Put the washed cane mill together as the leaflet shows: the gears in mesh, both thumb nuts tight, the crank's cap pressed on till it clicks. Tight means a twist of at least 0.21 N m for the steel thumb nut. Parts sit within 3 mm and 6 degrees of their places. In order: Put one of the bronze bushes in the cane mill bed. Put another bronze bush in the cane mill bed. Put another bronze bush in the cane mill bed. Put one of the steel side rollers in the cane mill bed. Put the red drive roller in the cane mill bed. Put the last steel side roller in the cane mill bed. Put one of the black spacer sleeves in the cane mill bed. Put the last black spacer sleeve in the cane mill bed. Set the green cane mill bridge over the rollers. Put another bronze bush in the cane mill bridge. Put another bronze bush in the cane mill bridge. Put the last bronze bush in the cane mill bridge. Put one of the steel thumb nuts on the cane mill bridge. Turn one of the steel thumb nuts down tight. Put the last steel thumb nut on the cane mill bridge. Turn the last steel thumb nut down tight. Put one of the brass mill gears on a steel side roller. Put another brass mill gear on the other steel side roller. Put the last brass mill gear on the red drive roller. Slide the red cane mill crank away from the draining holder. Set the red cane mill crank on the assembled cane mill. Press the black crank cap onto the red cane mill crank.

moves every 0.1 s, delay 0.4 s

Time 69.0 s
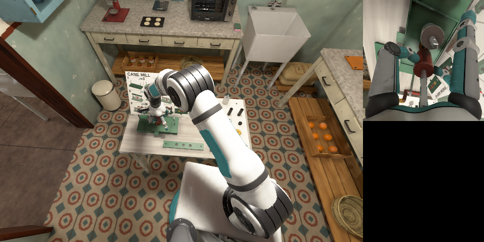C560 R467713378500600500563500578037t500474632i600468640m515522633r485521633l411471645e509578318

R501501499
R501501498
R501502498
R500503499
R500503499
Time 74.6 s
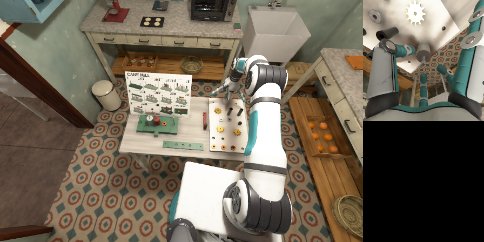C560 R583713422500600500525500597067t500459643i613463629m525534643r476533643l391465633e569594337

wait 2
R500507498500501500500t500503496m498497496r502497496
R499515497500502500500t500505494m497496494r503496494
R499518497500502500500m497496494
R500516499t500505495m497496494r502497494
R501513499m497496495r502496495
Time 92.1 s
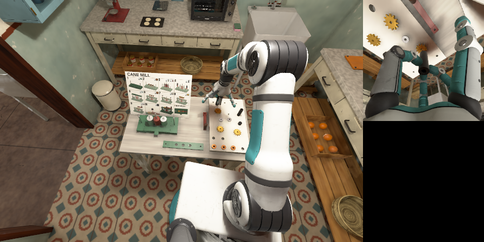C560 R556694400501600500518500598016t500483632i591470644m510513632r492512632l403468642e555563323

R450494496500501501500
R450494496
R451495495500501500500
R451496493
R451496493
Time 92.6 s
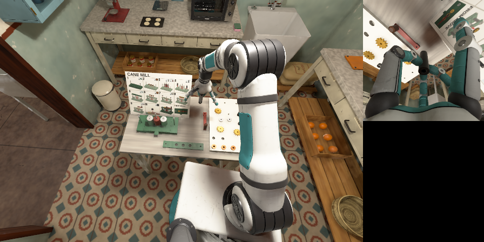C560 R525689400500600500520500598016t500483632i590470645m510513632r492512632l402468642e542562322

R451496492500501501500
R451497491
R451498490
R451498490
R451498489500501501500
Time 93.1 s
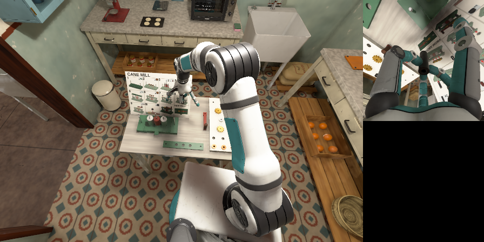C560 R497688396501600500522500598016t500483632i590470645m510513632r492512632l402468642e529565320

R452500487
R452500486501501500500
R452501485
R453501485500501501500
R454503484
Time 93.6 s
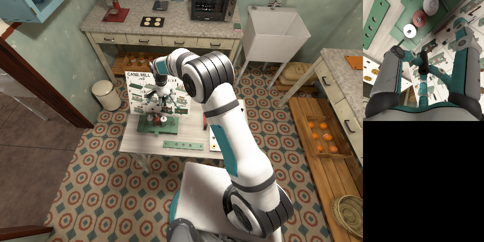C560 R469688391501600500523500597016t500483632i590470645m510513632r492512632l402468642e516570318

R458504485
R464505485
R475506489
R486507493500501500500
R494504496
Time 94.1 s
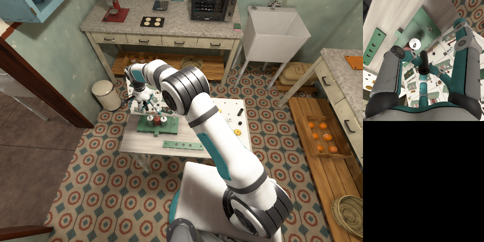C560 R444690383501600500524500597016t500483632i590470645m510513632r492512632l402468642e504579315

hold
hold
hold
hold
hold
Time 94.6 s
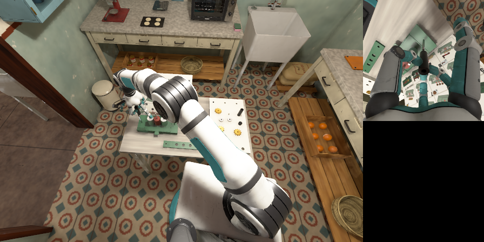C560 R437693381501600500525500597016t500483632i590470645m510513632r492512632l402468641e500584314

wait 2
R499500496501500502500
R497502494
R498502495500500501500
R500502497
R501502498
R502503499
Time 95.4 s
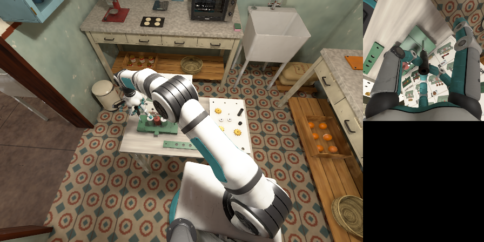C560 R437693380499600500525500597016t500483632i590470645m510513632r492512632l402468641e499583313

R501503499
R501504499
hold
R501500498
hold
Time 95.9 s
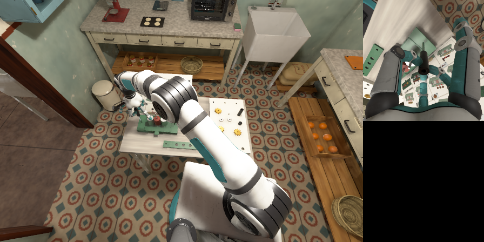C560 R436696379499600500525500597016t500483632i590470645m510513632r492512632l402468641e499584313

hold
R501506499
R501515499
R501523499
R501527499
R501528498
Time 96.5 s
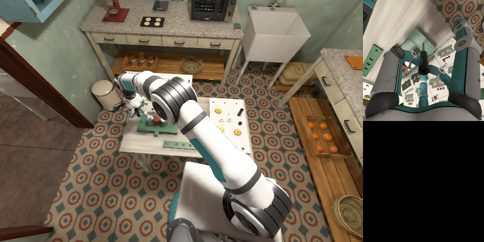C560 R436698379499600500525500597016t500483632i590470645m510513632r492512632l402468641e499585314

R501526498
R501521498
R501515499
R501510499
R502507499
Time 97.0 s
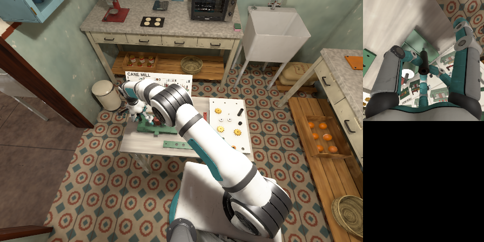C560 R436714379499600500525501597016t500483632i590470645m510513632r492512632l402468641e497595316

hold
R501499499
hold
hold
Rt500503498m498497498r502497498l499500499
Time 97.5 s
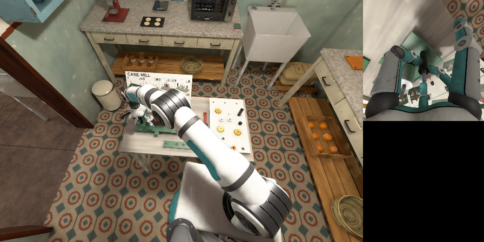C560 R437719379499600500525500597016t500483632i590470645m510513632r492512632l402468641e496599317

R501498498t500501500m500499500r500499500l499500500
Rt500499500m500501500r500501500
Rm501501500r500501500
R501498499t500499499r499501499
Rt500499499m501501499r499501499l501500501
Rt500495499i501500499m503504499r497504499l500500501
R501497499t500491500i512496493m505507500r494508500l493498495
R501491499t500489501i515495491m506509501r493510501l489497492
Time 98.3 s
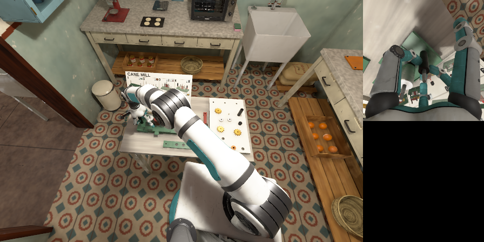C560 R436719379499600500525500597020t500481633i590470645m511515633r491513633l402468641e496599317

R501482498i515495490m505508501r493509501l491497493
R502471498i512496491l495498496
R504461499i509497493r498503500l495498495
R509454500m501501500l495498495
R515451500
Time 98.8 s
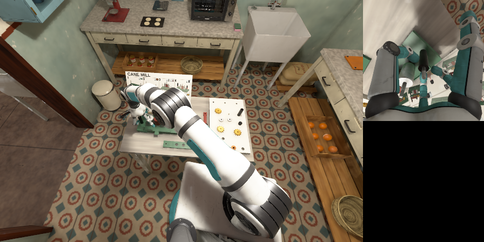C560 R437715379498600500525500597042t500470633i603466637m517523632r484522633l394466636e496596316

R522452501i501500499
R529455502500499500500
R537462502i502500498
R544469503
R548477503499499499500i503499497
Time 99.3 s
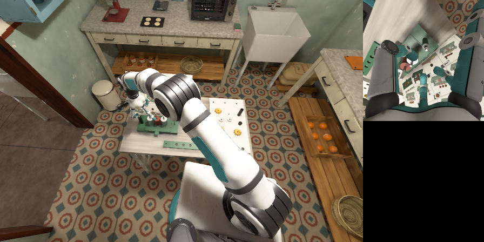C560 R444688380498600501525500597047t500469633i611464631m518525633r482525633l392465633e503577313

R550483504
R551489504
R552493504500499499500
R553497503
R553500504
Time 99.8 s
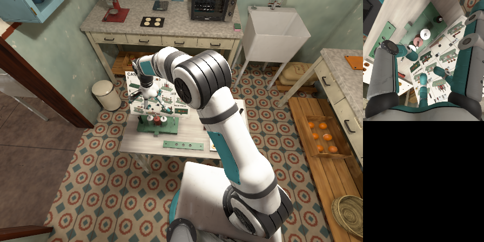C560 R467676382498600500524500597047t500469633i611464631m518526633r482525633l392465633e517560310

R553502504
R553504504500499499500
R553507503
R552509503
R552509504500499500500
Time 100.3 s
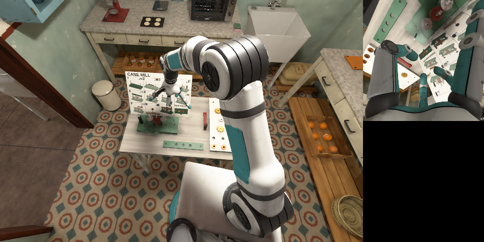C560 R498675385499600500522500597047t500469633i612464630m518526633r482525633l392465633e530553309

R552511504
R552512504500499499500
R551513504
R550514503
R550516503
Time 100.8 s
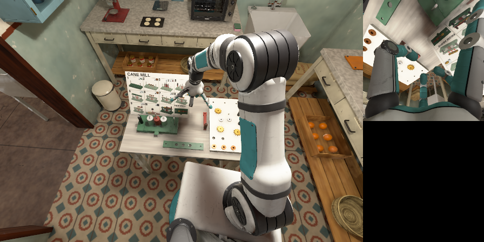C560 R524680388498600500521501598047t500469633i612464630m518526633r482525633l392465633e542552312

R550516504501499499500
R550516504
R550517503
R550518503500499500500
R549519504
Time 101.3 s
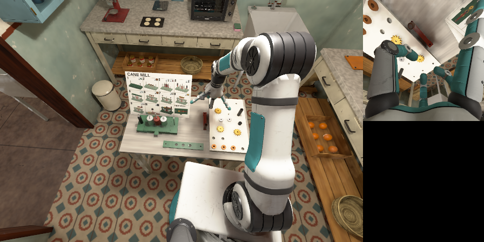C560 R552689391499600500519500598047t500469633i612464630m518526633r482525633l392465633e554556317

R549520503
R549520503501499499500
R548520503
R544520503
R538519503500500499500
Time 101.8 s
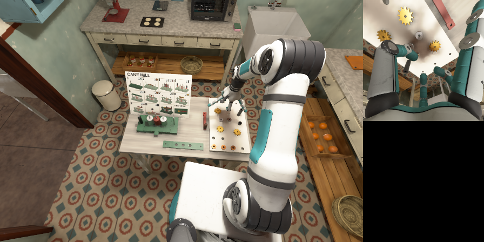C560 R580700393499600499518501598047t500469633i612464630m518526633r482525633l392465633e567564323

R528514502
R517510500
R508504499
R502500499
hold
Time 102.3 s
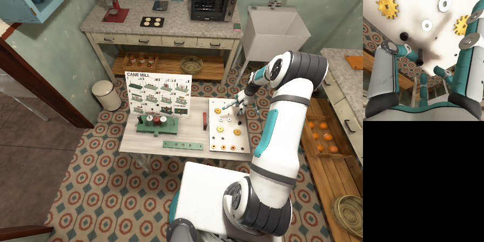C560 R601711395500600499517501599047t500469633i612464630m518526633r482525633l392465633e579575327

hold
hold
hold
R499499499
hold
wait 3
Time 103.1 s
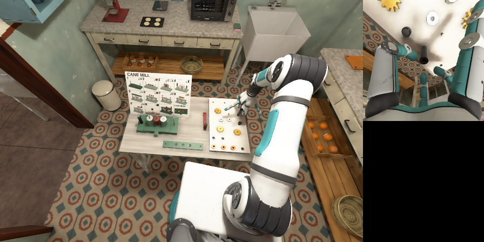C560 R603712395500600500517500599047t500469633i612464630m518526633r482525633l392465633e580577328

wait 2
R500506499t500502500i501500499m498497500r502497500l495499496
R500513499t500504500m497496500r503496500
R500516499m497496500r503496500
R501514499m497496500r503496500
R500510498t500504500i502499498m497496500r503496500l498499498
R500506499t500506500m497496500r503496500
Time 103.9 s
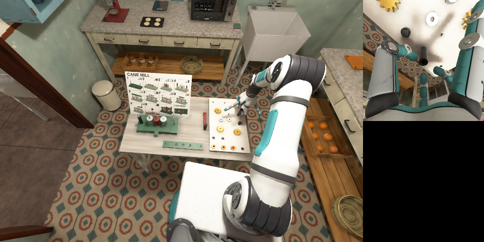C560 R603716395500600500517500599041t500471633i611464631m516523633r484523633l389464631e580579329

Rm497496500r503496500
Rt500505500m497496500r503496500
Rt500505500m497496500r503496500
Rt500505500m497496500r503496500
Rt500505500m497496500r503496500
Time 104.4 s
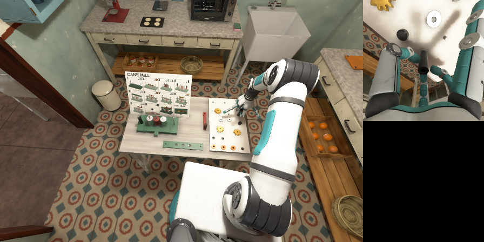C560 R603721395500600500517500599028t500478633i612464630m513518633r487518633l388463630e581583330

Rt500501500m497495500r503495500
Rt500502498m499498498r501498498
Rt500505496i498501501m498497496r502497496l502501502
R500499498t500508494i495502504m497496495r504496495l506502505
R501491499i493502506l508502507
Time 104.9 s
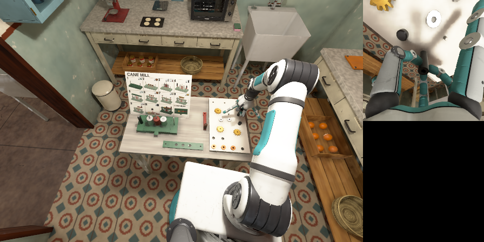C560 R603721395500600500517500599018t500483634i612464630m510513634r490513634l387463629e581582330

R501482499t500507495i494502505m496495496r504495496l506502505
R500474499i496501503l506502505
R498468499500499500500l506502505
R489469497
R477473495500498500500
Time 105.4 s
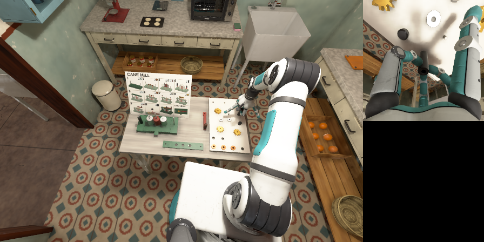C560 R603717395500600500517500599016t500484632i603467638m509513632r491513632l393465635e580580329

R464478493500497500500i499500501
R455481491500497500500
R450485490499497501500
R449487491499497501500
R449490491500497500500
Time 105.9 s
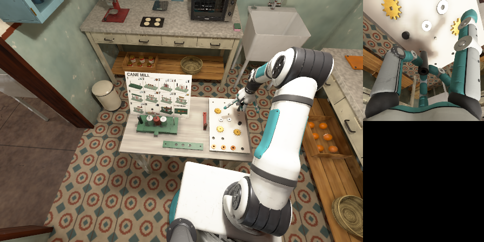C560 R593702394501600500514499599016t500484632i601467639m509513632r491513632l400467640e574567324

R450491490500496500500
R450492489500496501500
R449492490500496501500
R449493490500497501500
R449494490500497501500
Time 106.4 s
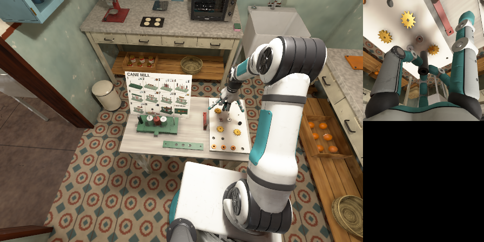C560 R565696389501600500508500600016t500484632i598468641m509513632r491513632l400467640e559558319

R449495490500496500500
R449495491500496500500
R449496490500496501500
R449496490500497501500
R449497490500497501500
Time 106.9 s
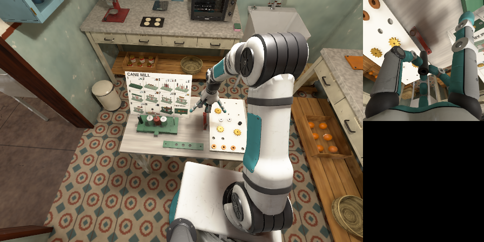C560 R533693384501600500500500600016t500484632i598468641m509513632r491513632l400467640e546555316

R450498490500496501500
R453499490500496501500
R458499492500497501500
R470500494
R481501495500499500500
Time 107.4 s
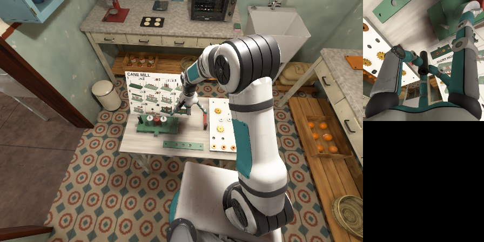C560 R505692379501600500493500600016t500484632i598468641m509513632r491513632l400467640e532555313

R491501497
hold
R502498499500500501500
hold
hold
